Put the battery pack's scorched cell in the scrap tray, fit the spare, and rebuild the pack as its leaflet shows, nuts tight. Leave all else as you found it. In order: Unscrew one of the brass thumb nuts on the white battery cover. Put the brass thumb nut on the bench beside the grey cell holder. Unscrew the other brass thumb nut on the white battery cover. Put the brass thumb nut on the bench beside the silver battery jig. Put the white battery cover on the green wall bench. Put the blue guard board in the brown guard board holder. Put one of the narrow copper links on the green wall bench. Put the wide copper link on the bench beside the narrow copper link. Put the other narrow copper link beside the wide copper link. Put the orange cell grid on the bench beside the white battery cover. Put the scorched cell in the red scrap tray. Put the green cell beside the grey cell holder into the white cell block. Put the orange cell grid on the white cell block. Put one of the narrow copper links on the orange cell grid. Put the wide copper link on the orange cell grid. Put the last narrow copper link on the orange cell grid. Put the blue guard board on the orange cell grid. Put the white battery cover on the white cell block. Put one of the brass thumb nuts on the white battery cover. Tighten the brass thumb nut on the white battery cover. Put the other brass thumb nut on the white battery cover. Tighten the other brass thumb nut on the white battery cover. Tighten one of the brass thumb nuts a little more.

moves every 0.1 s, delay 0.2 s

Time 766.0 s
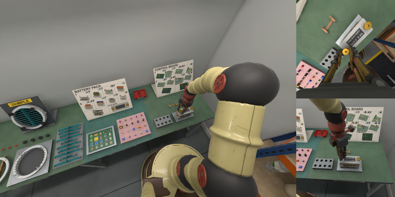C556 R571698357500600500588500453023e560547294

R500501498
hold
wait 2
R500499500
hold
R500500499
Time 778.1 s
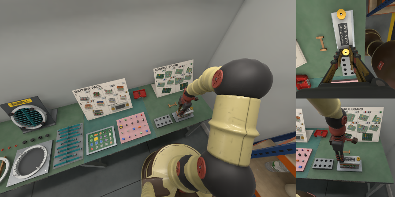C556 R571702357500600501506501400023e561548298

R500498499500554500500
R500498499500554500500
R500498499500554500500
R500498499500554500500
R500499499500554500500
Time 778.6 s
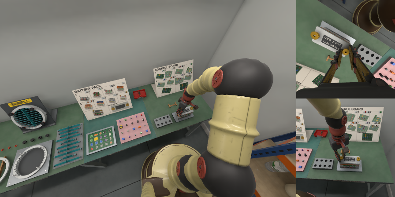C556 R571702358501600500423501437023e561548298

R500499499500555500500
R500498499500555500500
R500498499500554500500
R500498499500554500500
R500499499500554500500
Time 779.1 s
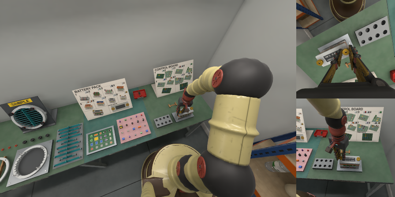C556 R571702358500600499404501527023e561548298

R500499499500554500500
R500499499500554500500
R501499500500554499500
R501499499500554499500
R501499499500554500500
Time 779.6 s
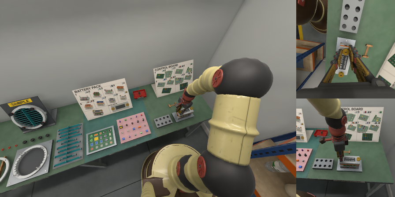C556 R572702358499600499466501594023e561548299

R501499499501554500500
R501499499500554500500
R501499499500554500500
R501499499500554500500
R501499499500554500500
